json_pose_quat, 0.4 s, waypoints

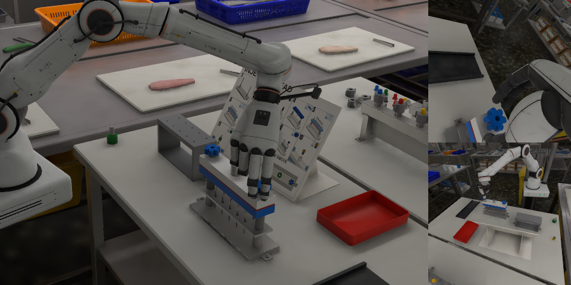R 457 -517 1047, -1 1 -100, -85 -52 0, 58, tips 21 27 177, 34 106 178, 9 106 178, -14 57 94, -30 55 85. Base. Camera -518 -1332 1811, 62 63 -46, 72 -69 4
{"arm": {"position": [0.457, -0.517, 1.047], "rotation": [0.000, -0.873, 0.488, 0.005], "gripper": 0.058, "thumb": [0.021, 0.027, 0.177], "index": [0.034, 0.106, 0.178], "middle": [0.009, 0.106, 0.178], "ring": [-0.014, 0.057, 0.094], "little": [-0.030, 0.055, 0.085]}, "base": [0.000, 0.000, 0.000]}

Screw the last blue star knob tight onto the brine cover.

{"arm": {"position": [0.457, -0.516, 1.048], "rotation": [0.001, -0.960, 0.278, 0.001], "thumb": [0.021, 0.026, 0.177], "middle": [0.009, 0.105, 0.178], "little": [-0.029, 0.055, 0.085]}}
